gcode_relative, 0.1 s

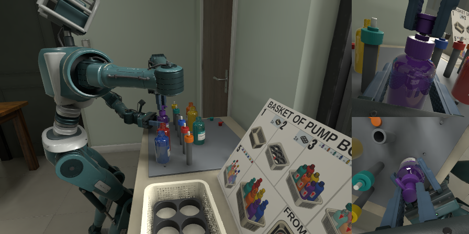R 335 -218 970, 1 -1 -100, -97 -22 -1, 19. L 339 -227 895, 51 -86 0, -86 -51 0, 53. Base. Camera -114 -1010 1241, 52 78 -34, 82 -57 -4

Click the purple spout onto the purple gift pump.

T1 G91 G1 X0.0 Y0.0 Z0.0 A0.0 B0.0 C0.0 S0.1
T2 G91 G1 X0.0 Y0.0 Z0.0 A0.0 B0.0 C0.0 S43.1
